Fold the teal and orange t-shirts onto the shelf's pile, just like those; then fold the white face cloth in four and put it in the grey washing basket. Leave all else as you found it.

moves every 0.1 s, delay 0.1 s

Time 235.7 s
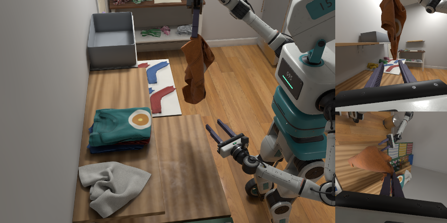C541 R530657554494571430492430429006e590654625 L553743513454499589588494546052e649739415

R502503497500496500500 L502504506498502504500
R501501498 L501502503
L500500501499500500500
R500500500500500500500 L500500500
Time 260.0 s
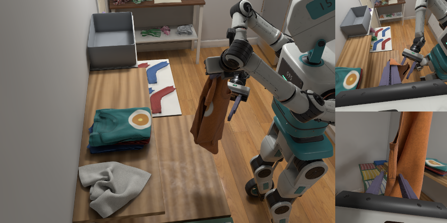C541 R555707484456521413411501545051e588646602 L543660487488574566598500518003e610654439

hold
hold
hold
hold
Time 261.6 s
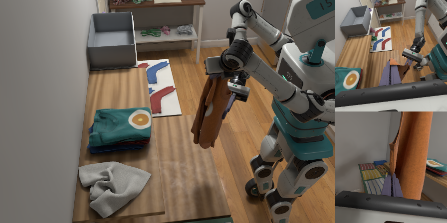C541 R555707484456520413411500545003e588647602 L543659487488574566598500518003e610654439

hold
hold
hold
hold
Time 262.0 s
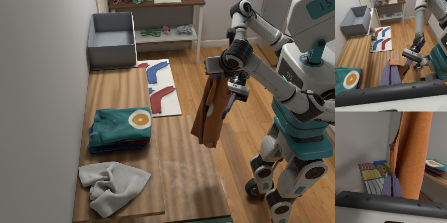C541 R555707484456520413411500545003e588647602 L543659487488574566598500518003e610654439

hold
hold
hold
hold
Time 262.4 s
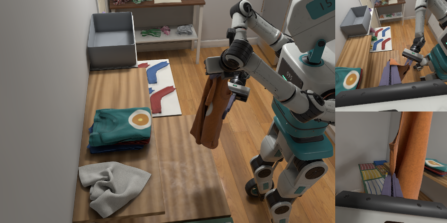C541 R555707484456520413411500545003e588647602 L543659487488574566598500518003e610654439

hold
hold
hold
hold
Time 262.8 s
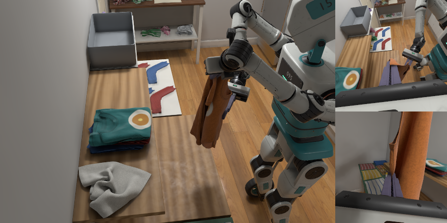C541 R555707484456520413411500545003e588647602 L543659487488574566598500518003e610654439

hold
hold
hold
hold
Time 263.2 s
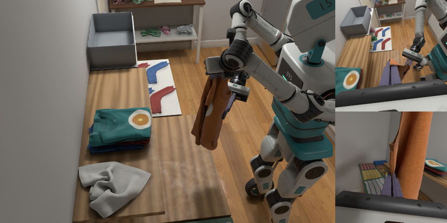C541 R555707484456520413411500545003e588647602 L543659487488574566598500518003e610654439

hold
hold
hold
hold
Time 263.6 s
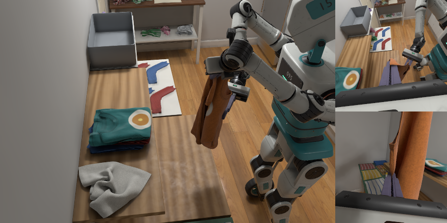C541 R555707484456520413411500545003e588647602 L543659487488574566598500518003e610654439

hold
hold
hold
hold
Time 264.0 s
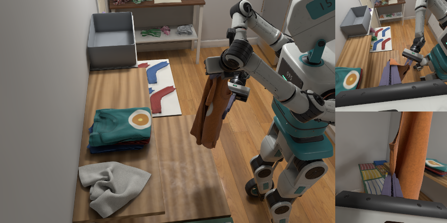C541 R555707484456520413411500545003e588647602 L543659487488574566598500518003e610654439

hold
hold
hold
hold
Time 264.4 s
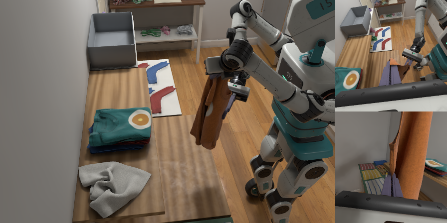C541 R555707484456520413411500545003e588647602 L543659487488574566598500518003e610654439

hold
hold
hold
hold
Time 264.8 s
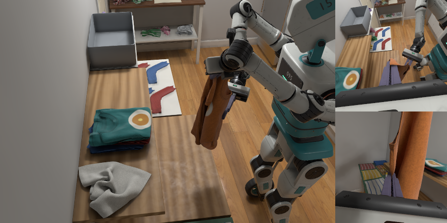C541 R555707484456520413411500545003e588647602 L543659487488574566598500518003e610654439

hold
hold
hold
hold
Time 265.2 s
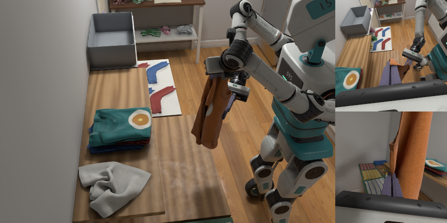C541 R555707484456520413411500545003e588647602 L543659487488574566598500518003e610654439

hold
hold
hold
hold
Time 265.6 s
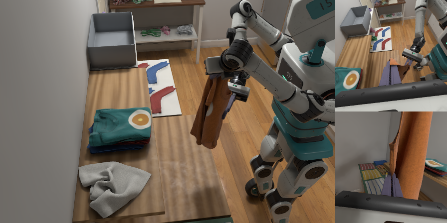C541 R555707484456520413411500545003e588647602 L543659487488574566598500518003e610654439

hold
hold
hold
hold
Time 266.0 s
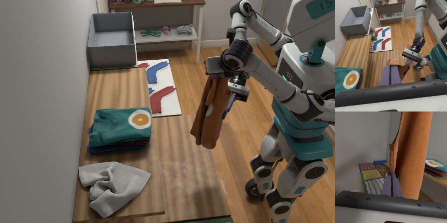C541 R555707484456520413411500545003e588647602 L543659487488574566598500518003e610654439

hold
hold
hold
hold
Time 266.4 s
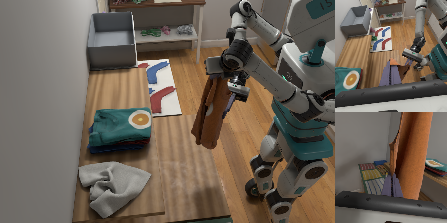C541 R555707484456520413411500545003e588647602 L543659487488574566598500518003e610654439

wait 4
R499501504502500500500 L501502500499500500500
R498501510504499501500 L501504499498500501500
R496500517506498501500 L501507498497500503500
R494501522508497502500 L501511499497500504500
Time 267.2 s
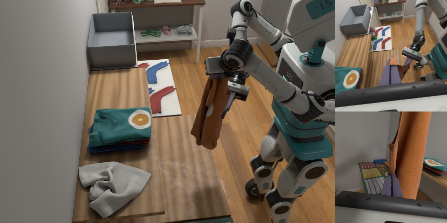C541 R554708487456523413410498544003e590645606 L543661486487576564598502518003e611655436

R493501525510496503500 L501512498496500504500
R492501526511496503500 L501513497496500504500
R492501527511496503500 L501513498496500505500
R492501527511496502500 L501513498495500505500
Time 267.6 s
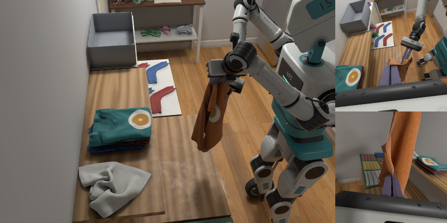C541 R551708499460535415408488538003e596641617 L544667486482578559598509518003e614658429

R492500526511496502500 L501513498495500505500
R491500526511496503500 L500514498496500505500
R491499526511496503500 L500515498496499505500
R491498525511496503500 L500515499495499504500
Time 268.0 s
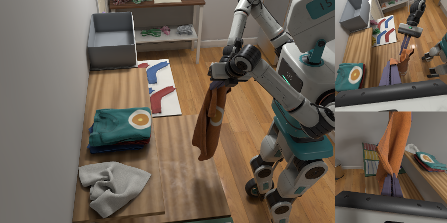C541 R547708510464547420407478529003e602640625 L544673485475581554597519518003e617661424

R490497524511496503500 L501514499495500504500
R490496524511496503500 L501514499496500505500
R490494523512496503500 L501513498496500505500
R491493522512497503500e506499507 L501513498495500505500
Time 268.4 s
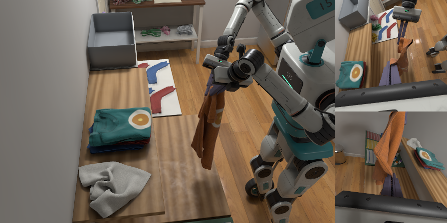C541 R543706521466559426406470519003e607639629 L544679484468582548595527517003e620663420

R491492522511496503500 L501513498495500505500
R491490522510496503500e502505508 L501512499496500504500
R491489521511496503500e502504507 L500512499497500503500
R492487521511496503500e500504505 L500511499497500503500
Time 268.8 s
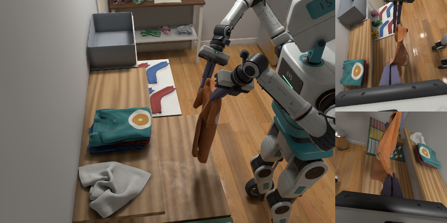C541 R539702531468569435407464508003e608641633 L544685484463583542593534515003e622665417

R492485520511496503500e499503503 L500510499497499503500
R492484519511496503500e498502501 L500509500498499503500
R493483518510497502500e497502499 L501508500498500503500
R495484516509497502500e497502499 L500507500498500502500
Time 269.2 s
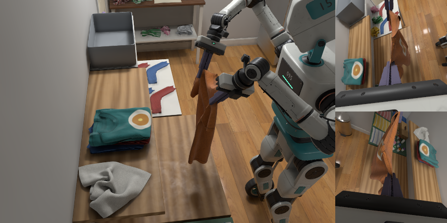C541 R536696540468578446409459495003e607642634 L544689483458582538591539514003e624667415

R496488511507497502500e497502499 L500505500498500501500
R497492507505498502500e497501499 L500503501499500501500
R499496504e498501499 L500502500499500501500
hold
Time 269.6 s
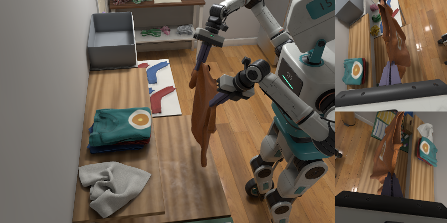C541 R534691545468582452410458488003e606643634 L544691483457583536590541513003e624667415

hold
R500499499500500500500
R500500499
R500500500
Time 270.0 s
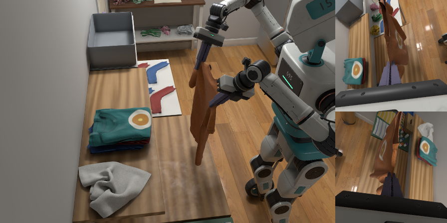C541 R534691545468582452410458488003e606643634 L544692483457583536590541513003e624667415

hold
hold
hold
hold
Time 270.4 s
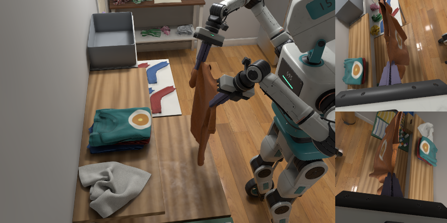C541 R534691545468582452410458488003e606643634 L544692483457583536590541513003e624667415

hold
hold
hold
hold
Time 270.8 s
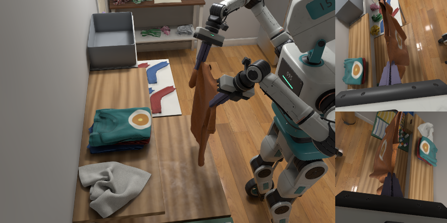C541 R534691545468582452410458488003e606643634 L544692483457583536590541513003e624667415

hold
hold
hold
hold
hold
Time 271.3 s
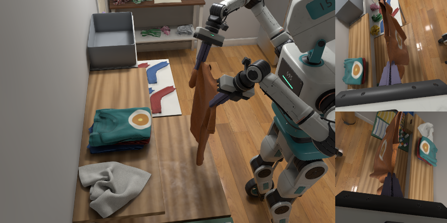C541 R534691545468582452410458488003e606643634 L544692483457583536590541513003e624667415

hold
hold
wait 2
R522513505e507508517 L521512502501500501500
R545523510e515515532 L544523505
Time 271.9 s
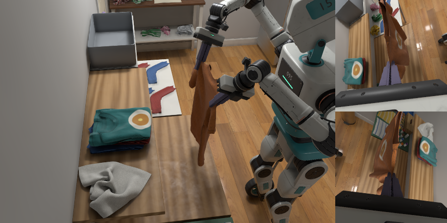C541 R538693546468582453410458488003e607644637 L547694484456582536590542513003e627668413

R560515512500499500500e521518535 L559515507
R561505511e520516529 L559503507
R536504507e509513517 L535503503
R500507501501500499500e494508502 L500507498500501499500
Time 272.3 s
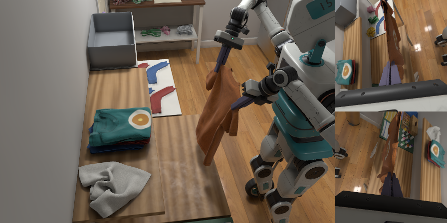C541 R560698550467582452410457488003e615651650 L569698486455581537589543514003e639671405

R448512493500500501500e474503483 L449510491500501501500e480501508
R407515486499500504500e458503467 L407512485500500505500e461501518
R395515486499500506500e453507460 L396513483499499507500e455504525
R412507489499500507500e462510463 L414507485499499507500e461503525
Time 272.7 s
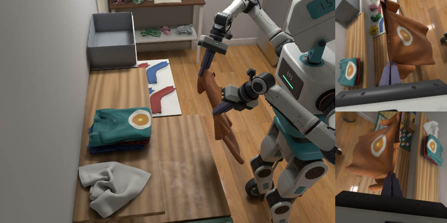C541 R528703545465580452412455488003e599654637 L536703481453580537588546512003e625673413

R431498492499501507500e471509467 L434498489499499506500
R439494492499501506500e474510466 L441495490499499506500
R438495492499500505500e474513462 L440496490499499506500
R445506493499500505500 L447507492499499505500
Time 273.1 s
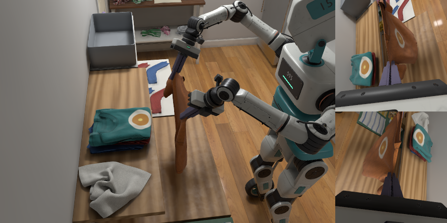C541 R496703541460577451415448488003e586659621 L506703476447577536584553512003e610673426

R470533497499501506500 L471534496499499506500
R492567501499501507500 L491569499499499507500
R499610503499501507500 L495611498500499507500
R500625504499500506500e489546508 L494626498500500506500
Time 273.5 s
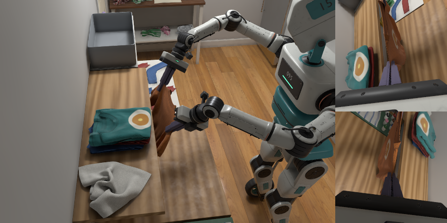C541 R491740541452573451420441489003e581672622 L500741476440573534579560512003e609688424

R504587503499499504500 L500588500500501505500
R510539502499500503500 L509538501
R512519502 L512517501500500502500
R510520501500500502500 L510520501499500502500
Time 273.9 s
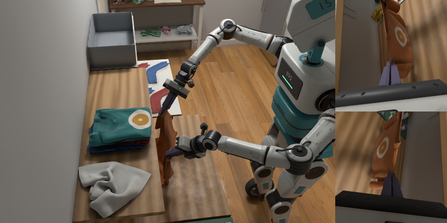C541 R495758542449570450423437490003e579679622 L503760476437570534576564511003e611699421

R508523501 L508523501
R508522501500500502500 L509520501500500501500
R509520502e498496492 L510519501500500502500
R510521501500500501500e499511503 L510520501500500502500
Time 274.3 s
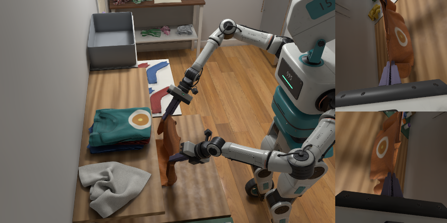C541 R498768542448569450425435490003e578678619 L506769476435568534575565511003e614703419

R510522501500500501500 L509520501500500502500
R509521501499500502500 L509520502500500502500
R516523502499500503500 L517524502500500503500
R526526504500500505500 L528528503499500504500e519518489
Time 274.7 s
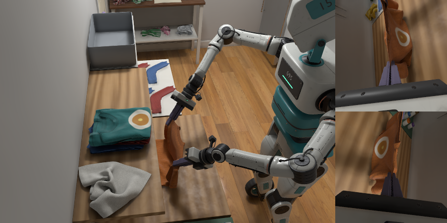C541 R505779543446567449427433490003e580693628 L513779477433566533572568511003e617708417

R527523505499500506500 L531525505499500505500e522521489
R516512503 L518514504500500503500e514515494
Le504505499
R500501500
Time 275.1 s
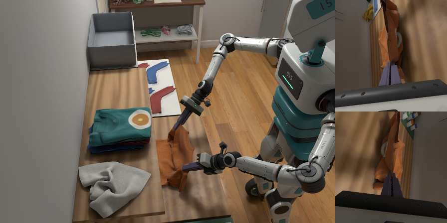C541 R511784544443564449429430491003e586706635 L520785479430564533570571511003e623714414

L500500499
hold
hold
hold
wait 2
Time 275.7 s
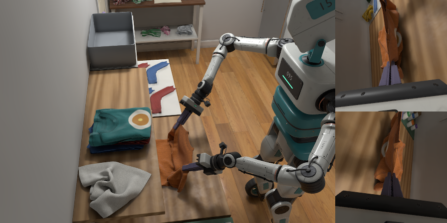C541 R511784544443564449429430490003e586706635 L520785478430564533570571511003e623714414

R501500500
R503501500500500501500 L503500501
R506502500 L507501502500500501500e509509497
R510503500500500502500 L512503502500500502500e515516496
R514504501500500502500e511518510 L516505502500500503500e519519496
